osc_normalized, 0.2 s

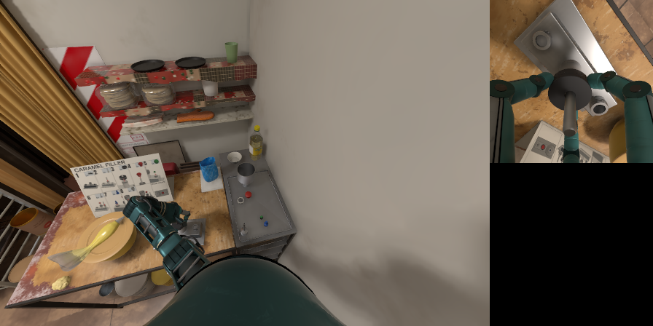R 408 317 973, 0 0 -100, -46 89 0, 47, tips 0 -33 151, 26 15 151, -27 16 151. Base. Head 0 48. Camera 110 2 1733, 67 0 -74, 0 -100 0

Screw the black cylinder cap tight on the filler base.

[0.003, 0.000, 0.005, 0.008, -0.003, 0.150, 0.36, 0.000, -0.054, 0.013, 0.061, 0.038, 0.020, -0.057, 0.032, 0.019, 0.000, 0.000, 0.000, 0.000, 0.000]
